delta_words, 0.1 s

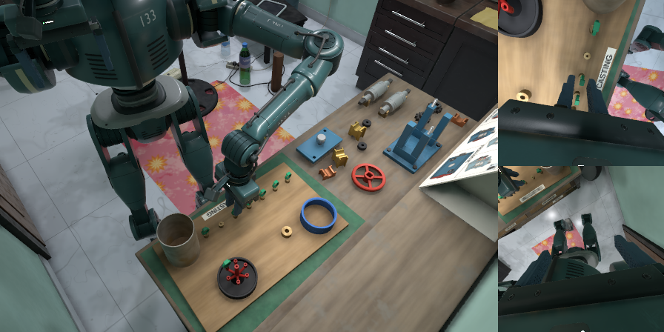R -316 388 510, 0 100 0, -90 0 -43, 110. L -33 732 429, -9 99 -7, -61 0 79, 22. Base. Camera 808, 0 80 60, 100 -1 0

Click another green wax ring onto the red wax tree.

R right 0 L down 15 away 5 tipaway 0 B500500500
